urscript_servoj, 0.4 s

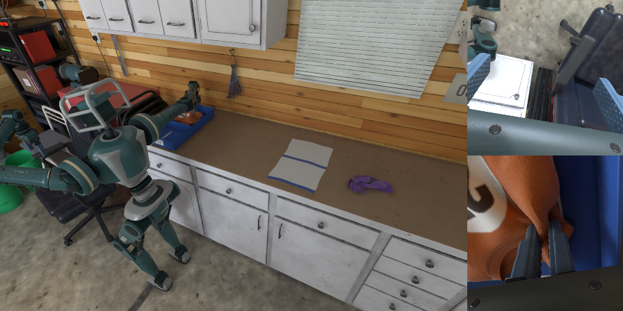R joints 80 104 -83 44 99 -96 -59, 136 -775 36, 1 13 -99, -1 -99 -13, 10. L joints 121 42 -91 98 116 -104 -29, 421 177 235, 0 -2 -100, 100 1 0, 110. Torso joints 357. Base. Camera -988 588 984, 39 -67 -63, -88 -47 -5
servoj([1.3893, 1.8088, -1.4554, 0.7719, 1.7250, -1.6670, -1.0251]) # right
rq_move(233) # right
servoj([2.1046, 0.7296, -1.5932, 1.7161, 2.0307, -1.8163, -0.5137]) # left
rq_move(0) # left
set_torso([0.357])
set_base([0.000, 0.000, 0.0000])

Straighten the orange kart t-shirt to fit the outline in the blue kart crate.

servoj([1.3711, 1.7480, -1.3439, 0.6435, 1.6730, -1.7962, -1.0798]) # right
rq_move(243) # right
servoj([2.1045, 0.7303, -1.5932, 1.7171, 2.0306, -1.8157, -0.5136]) # left
set_base([0.000, 0.000, 0.0001])
